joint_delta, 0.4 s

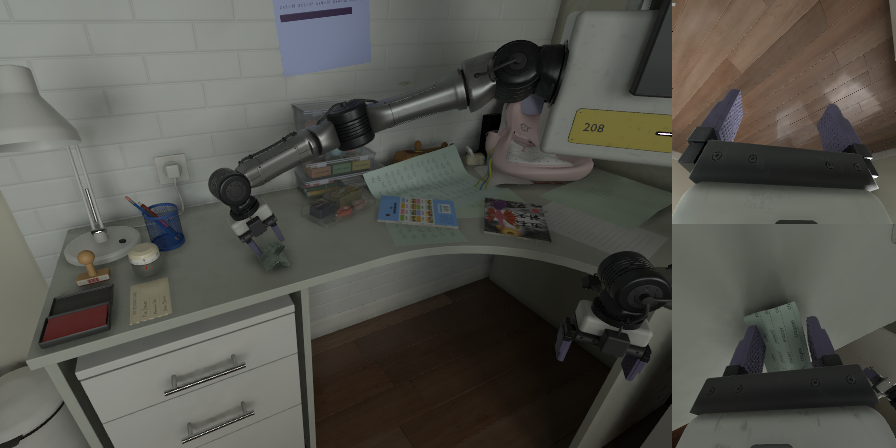R joints 31 68 -35 47 82 -98 -79, 351 -706 787, -30 26 -92, -71 59 40, 53. L joints 42 16 -76 103 44 -97 78, 380 -7 731, 0 0 -100, 0 100 0, 94. Torso joints 300. Camera 978 -250 1263, -80 -35 -49, -40 92 0

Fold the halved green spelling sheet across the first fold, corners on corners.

R557463476423461465451494
